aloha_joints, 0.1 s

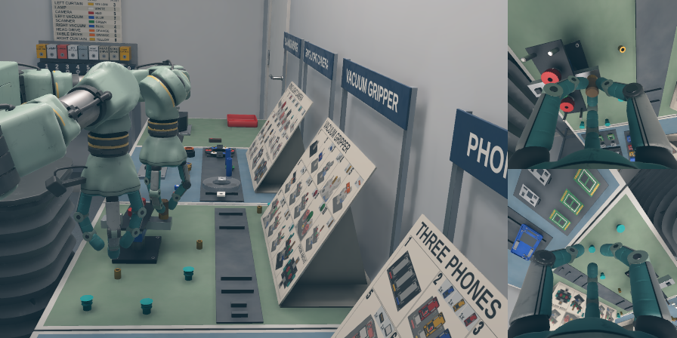R joints 103 59 -88 133 -115 116 113, 354 -255 149, 0 1 -100, -23 97 1, 29, tips 0 -23 146, 20 11 146, -19 12 147. L joints 92 20 -84 113 -125 117 68, 411 33 111, 0 1 -100, 97 23 0, 14, tips 0 15 147, 13 -8 146, -14 -8 146. Torso joints 331. Base. Camera 504 -1087 523, 8 96 -28, 100 -7 4
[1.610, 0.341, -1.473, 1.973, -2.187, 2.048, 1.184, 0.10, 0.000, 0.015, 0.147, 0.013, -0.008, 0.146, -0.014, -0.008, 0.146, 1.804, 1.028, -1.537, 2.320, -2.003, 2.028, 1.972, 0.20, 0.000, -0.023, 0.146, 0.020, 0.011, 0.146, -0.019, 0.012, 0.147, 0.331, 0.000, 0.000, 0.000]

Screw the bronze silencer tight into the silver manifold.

[1.665, 0.347, -1.547, 1.981, -2.107, 1.940, 0.593, 0.00, 0.000, 0.004, 0.141, 0.000, 0.000, 0.139, 0.000, -0.002, 0.139, 1.805, 1.027, -1.536, 2.320, -2.003, 2.029, 1.972, 0.21, 0.000, -0.022, 0.146, 0.020, 0.011, 0.146, -0.019, 0.012, 0.147, 0.331, 0.000, 0.000, 0.000]
